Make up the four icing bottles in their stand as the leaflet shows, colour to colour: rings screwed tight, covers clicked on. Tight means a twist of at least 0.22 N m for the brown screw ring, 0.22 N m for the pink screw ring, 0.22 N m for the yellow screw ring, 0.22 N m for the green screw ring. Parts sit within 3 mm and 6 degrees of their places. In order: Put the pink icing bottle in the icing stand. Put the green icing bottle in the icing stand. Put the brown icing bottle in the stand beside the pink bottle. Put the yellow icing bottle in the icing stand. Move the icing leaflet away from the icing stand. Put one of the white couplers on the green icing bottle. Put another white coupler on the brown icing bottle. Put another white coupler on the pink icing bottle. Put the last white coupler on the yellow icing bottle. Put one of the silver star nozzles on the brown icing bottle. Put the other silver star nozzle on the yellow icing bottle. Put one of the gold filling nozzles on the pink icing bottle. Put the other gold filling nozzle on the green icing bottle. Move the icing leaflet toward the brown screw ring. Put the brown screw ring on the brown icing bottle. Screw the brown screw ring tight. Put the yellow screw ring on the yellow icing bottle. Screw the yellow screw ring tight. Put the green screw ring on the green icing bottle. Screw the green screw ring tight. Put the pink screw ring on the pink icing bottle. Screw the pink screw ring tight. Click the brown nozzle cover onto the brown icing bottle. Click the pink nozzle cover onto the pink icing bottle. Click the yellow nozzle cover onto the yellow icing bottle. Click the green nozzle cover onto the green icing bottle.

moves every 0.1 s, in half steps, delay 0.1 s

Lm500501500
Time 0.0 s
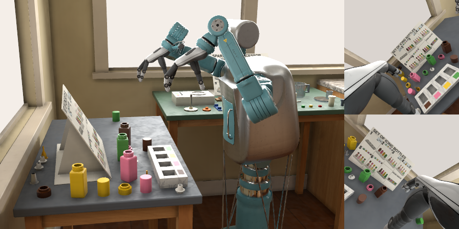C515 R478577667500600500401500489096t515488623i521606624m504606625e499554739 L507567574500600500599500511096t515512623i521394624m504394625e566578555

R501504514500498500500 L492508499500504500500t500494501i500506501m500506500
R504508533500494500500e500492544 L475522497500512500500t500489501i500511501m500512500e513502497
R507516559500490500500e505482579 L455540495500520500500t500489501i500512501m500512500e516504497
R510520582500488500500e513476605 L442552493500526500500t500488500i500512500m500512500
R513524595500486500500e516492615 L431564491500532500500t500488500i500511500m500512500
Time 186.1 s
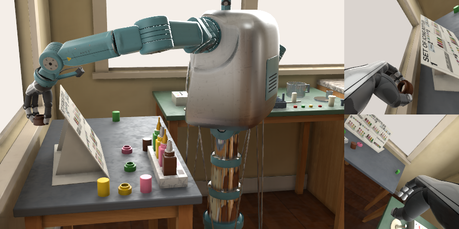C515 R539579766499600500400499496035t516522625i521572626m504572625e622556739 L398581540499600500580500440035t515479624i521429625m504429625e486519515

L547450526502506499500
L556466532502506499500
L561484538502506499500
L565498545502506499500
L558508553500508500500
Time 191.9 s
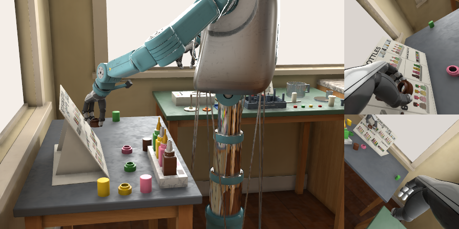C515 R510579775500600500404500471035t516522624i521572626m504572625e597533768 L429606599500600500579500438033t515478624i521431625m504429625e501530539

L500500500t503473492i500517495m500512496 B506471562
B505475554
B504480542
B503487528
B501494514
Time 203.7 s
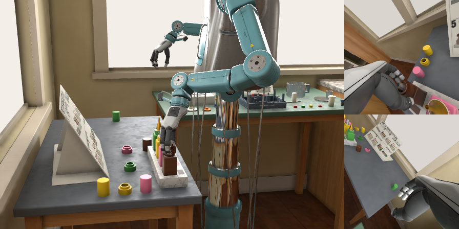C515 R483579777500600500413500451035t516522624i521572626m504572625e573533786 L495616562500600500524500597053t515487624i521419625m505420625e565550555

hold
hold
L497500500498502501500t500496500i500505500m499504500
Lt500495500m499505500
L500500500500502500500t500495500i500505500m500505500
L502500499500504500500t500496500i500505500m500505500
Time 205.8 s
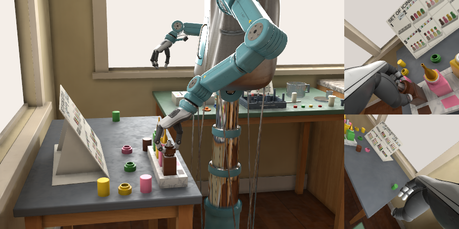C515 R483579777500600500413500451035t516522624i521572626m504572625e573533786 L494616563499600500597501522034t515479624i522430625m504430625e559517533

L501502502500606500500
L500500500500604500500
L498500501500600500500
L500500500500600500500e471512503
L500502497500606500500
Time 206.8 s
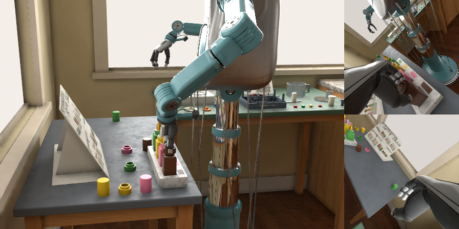C515 R483579777500600500413500451035t516522624i521572626m504572625e573532786 L495617563499600500486500401034t515479624i522430625m504430625e541525536

L498502501499606498500
L497502500499606498500
L497502500498606501500
L498502501498608501500e457510520
L497502503499606498500
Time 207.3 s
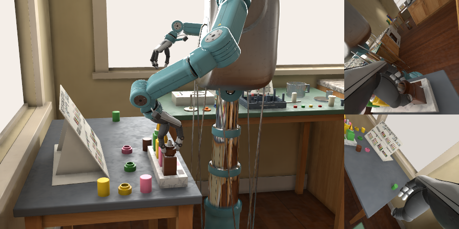C515 R483579777500600500413500451035t516522624i521572626m504572625e573532786 L495617562499600500410499457034t515479624i522430625m504430625e528531542

L496502501499590498500t503472492m500510497
L497502503500570500500
L498502501500542500500
hold
hold
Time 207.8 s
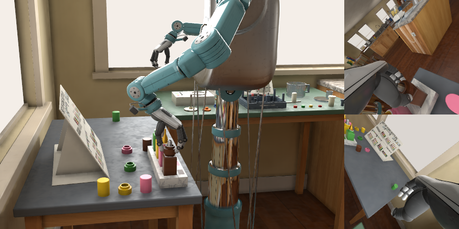C515 R483579777500600500413500451035t516522624i521572626m504572625e573532786 L495617562500600500402500518034t516479624i522430625m504430625e524532544

Lt502476494i499515496m500508498
L500500503500498500500t501490498i499506499m500503499
L500500503500496500500t500501500i500499500m500499500
L501502502500494500500t500501500i500499500
L500502500500484500500t500501500i500499500m500498500
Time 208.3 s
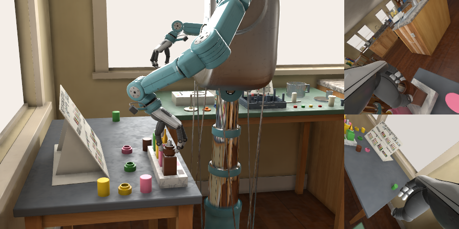C515 R483579777500600500413500451035t516522624i521572626m504572625e573533786 L495617562500600500401500516038t516482624i522429626m504429625e524533544

L500500500500468500500t500501500i500498500m500498500
L500500500500438500500t500503500i500495500m500495500
L501500502500410500500t500507500i500490500m500492500
L501500502500398500500t500505500i499492500
L500500500501396502500t499502500i499496500
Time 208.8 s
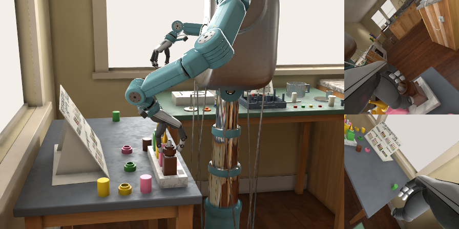C515 R483579777500600500413500451035t516522624i521572626m504572625e573533786 L495617563500600500411500454052t516487624i522419626m504421625e528531542

L498500501501396502500
L500500503501396502500i500501500
L500500503501396502500
L498498501500396500500
L497498500501396502500
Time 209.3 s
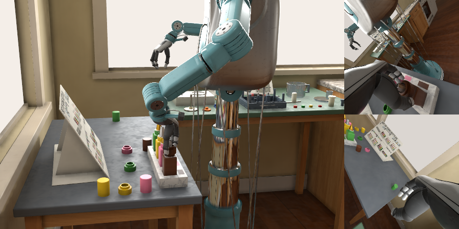C515 R483579777500600499413499451035t516522624i521572626m504572625e573533786 L495617563500600499488499401053t515487624i521419626m504420625e541523535

L497500500501396502500
L500500500501396502500
L498500501501398502500
L498500501500400503500
L500500500498400501500
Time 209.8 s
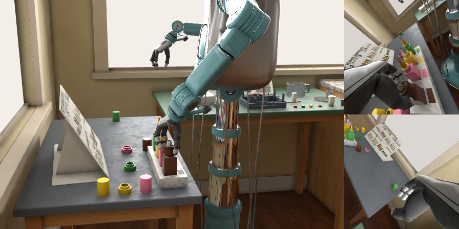C515 R483579777500600500413500451035t516522624i521572626m504572625e573533786 L494617563500600500581500441053t515487624i521419626m504419625e549511530

L502500499500398500500
L500500500500398500500
L500500500498396501500
L498500501498396501500e539564523
L501500502500396500500
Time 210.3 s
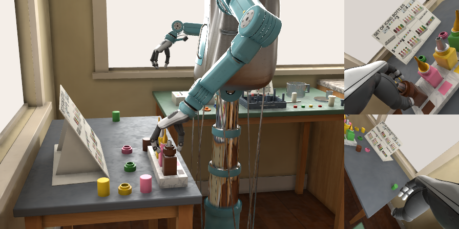C515 R483579777500600500413500451035t516522624i521572626m504572625e573533786 L494617562500600500597500524053t515487624i521419626m504419625e559519533

L500500503500398500500
L500500503498398501500e527608565
L500500503498398501500
L498498504498414501500
L498500504500436500500
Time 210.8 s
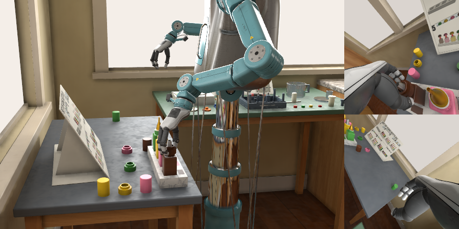C515 R483579777500600500413500451035t516522624i521572626m504572625e573532786 L495617562500600500540500592053t515487624i521419626m504419625e565545550

L498500501500464500500
hold
hold
hold
hold
hold
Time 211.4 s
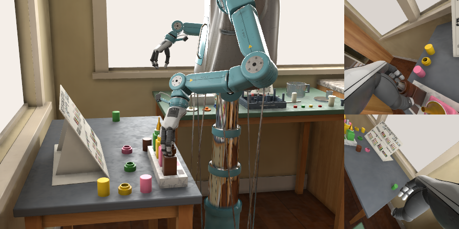C515 R483579777500600500413500451035t516522624i521572626m504572625e573532786 L494617562500600500525500597053t515487624i521419626m504419625e564549554

Lt500495500i500505500m501505500
L499500498499502498500
Lt500495500i500505500m500505500e494496492
L500498497500502500500t500496500i500506500m500505500
L499498498500504500500t500496500i500506500m500505500
L500500500t500496500i500506500m500505500
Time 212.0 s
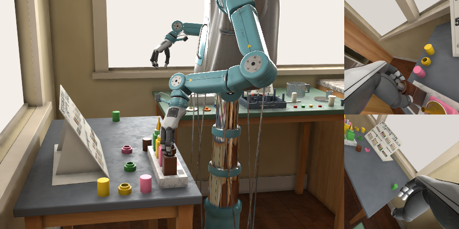C515 R483579777500600500413500451035t516522624i521572626m504572625e573533786 L494617562500600500526500596040t515482625i521427626m504427625e563548553

L500500500500502500500t500501500i500501500m500505500
L500500500500502500500t500494499i500505499m500502499
L500500500500504500500t501483496i500511497m500504498
L501500502500508500500t502472493i499517495m500507497
L501500502500518500500t502471492i499518494m500508497
